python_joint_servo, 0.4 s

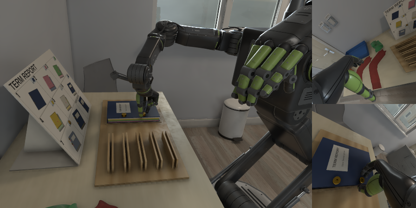R joints 96 22 -116 77 -77 105 3, 472 -205 50, 1 0 -100, -66 -75 -1, 28, tips 15 25 125, 24 68 125, 6 68 125, -10 40 66, -21 40 59. L joints 88 59 -42 112 77 -109 42, 443 298 341, 0 0 -100, -100 0 0, 96, tips 15 12 123, 21 -106 124, 4 -106 125, -13 -107 122, -28 -104 102. Torso joints 327. Base. Camera 760 540 466, -38 -82 -43, -92 39 6
right.servo_j([1.681, 0.384, -2.018, 1.346, -1.341, 1.839, 0.055])
right.gripper.move(0.028)
right.move_thumb(0.015, 0.025, 0.125)
right.move_index(0.024, 0.068, 0.125)
right.move_middle(0.006, 0.068, 0.125)
right.move_ring(-0.010, 0.040, 0.066)
right.move_little(-0.021, 0.040, 0.059)
left.servo_j([1.540, 1.034, -0.735, 1.947, 1.340, -1.897, 0.735])
left.gripper.move(0.096)
left.move_thumb(0.015, 0.012, 0.123)
left.move_index(0.021, -0.106, 0.124)
left.move_middle(0.004, -0.106, 0.125)
left.move_ring(-0.013, -0.107, 0.122)
left.move_little(-0.028, -0.104, 0.102)
torso.move(0.327)
base.move(0.000, 0.000, 0.000)

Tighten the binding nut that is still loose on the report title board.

right.servo_j([1.795, 0.464, -2.137, 1.785, -1.786, 1.641, -0.473])
right.gripper.move(0.029)
right.move_index(0.024, 0.069, 0.125)
right.move_little(-0.021, 0.039, 0.059)
left.servo_j([1.531, 1.039, -0.735, 1.955, 1.338, -1.890, 0.738])
torso.move(0.330)
